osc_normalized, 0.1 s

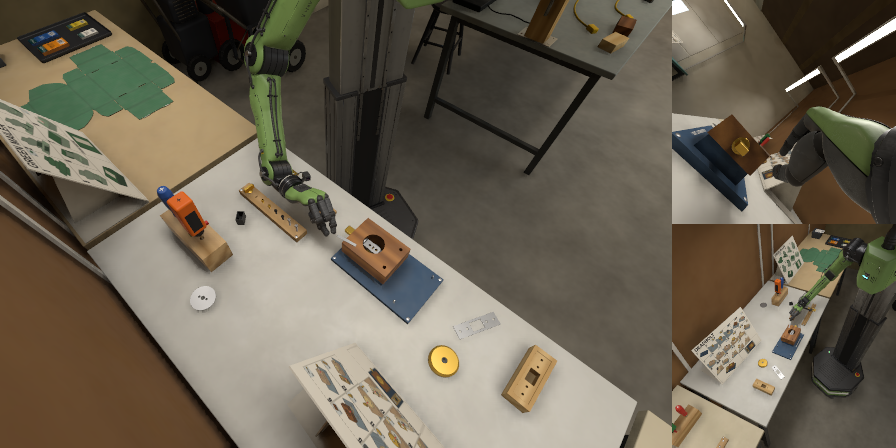R 378 -344 93, 85 7 -52, 47 34 81, 8, tips 15 30 124, 16 62 125, 6 44 74, -10 40 66. Base. Camera 790 -511 806, -49 22 -84, 40 91 1

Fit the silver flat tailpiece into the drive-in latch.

[-0.004, 0.009, -0.008, 0.005, -0.025, -0.010, 0.84, 0.000, 0.000, 0.000, 0.000, 0.000, 0.000, 0.000, 0.000, 0.000, 0.000, 0.000, 0.000, 0.000, 0.000, 0.000]
